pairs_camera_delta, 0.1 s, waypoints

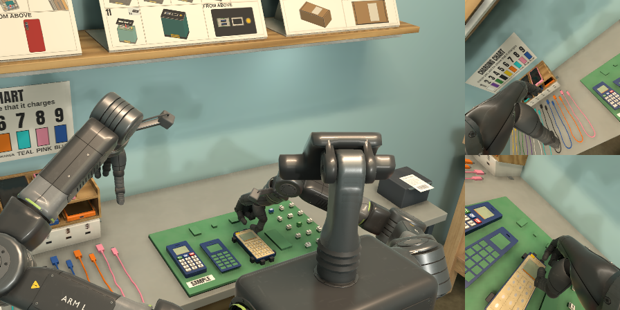R 45 198 1400, -10 90 42, -65 -37 66, 7, tips 17 32 106, 18 63 108, 6 44 75, -10 40 66, -22 39 60. L -250 62 1064, -6 88 46, 49 43 -76, 96, tips 15 12 123, 21 -106 124, 4 -106 125, -13 -107 122, -28 -104 102. Base. Camera 864, 6 -89 -46

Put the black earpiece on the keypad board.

R: position x=+8 y=-24 z=+36 rotation rx=+3.1 ry=-26.9 rz=-13.9 grip=-1 thumb thumb_x=+0 thumb_y=+0 thumb_z=+0 index index_x=+0 index_y=+0 index_z=+0 middle middle_x=+0 middle_y=+0 middle_z=+0 ring ring_x=+1 ring_y=+0 ring_z=+0 little little_x=+0 little_y=+0 little_z=+0 | L: position x=+0 y=+0 z=+0 rotation rx=+0.0 ry=+0.0 rz=-0.1 | base forward=+0 left=+0 turn_left=+0.0
